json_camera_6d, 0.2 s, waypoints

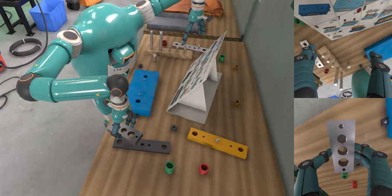R -88 128 817, 2 72 70, 52 -60 60, 47, tips 0 -33 145, 12 31 146, -12 32 146. L 240 -318 1078, 2 70 71, -73 50 -47, 126, tips 0 75 145, 12 -74 147, -12 -74 147. Base. Camera 784, -1 -70 -71
{"right": {"position": [-0.088, 0.128, 0.817], "rotation": [-0.855, -0.351, 0.382, 0.518, -0.605, 0.604], "gripper": 0.047, "thumb": [0.000, -0.033, 0.145], "index": [0.012, 0.031, 0.146], "middle": [-0.012, 0.032, 0.146]}, "left": {"position": [0.240, -0.318, 1.078], "rotation": [0.686, 0.508, -0.521, -0.727, 0.497, -0.473], "gripper": 0.126, "thumb": [0.000, 0.075, 0.145], "index": [0.012, -0.074, 0.147], "middle": [-0.012, -0.074, 0.147]}, "base": [0.000, 0.000, 0.000]}

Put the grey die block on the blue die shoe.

{"right": {"position": [-0.076, 0.078, 0.855], "rotation": [-0.710, -0.486, 0.510, 0.704, -0.505, 0.499], "gripper": 0.032, "thumb": [0.000, 0.000, 0.132], "index": [0.012, 0.003, 0.137], "middle": [-0.012, 0.003, 0.137]}, "left": {"position": [0.240, -0.318, 1.078], "rotation": [0.686, 0.507, -0.522, -0.727, 0.497, -0.473], "gripper": 0.126, "thumb": [0.000, 0.075, 0.145], "index": [0.012, -0.074, 0.147], "middle": [-0.012, -0.074, 0.147]}, "base": [0.000, 0.000, 0.000]}
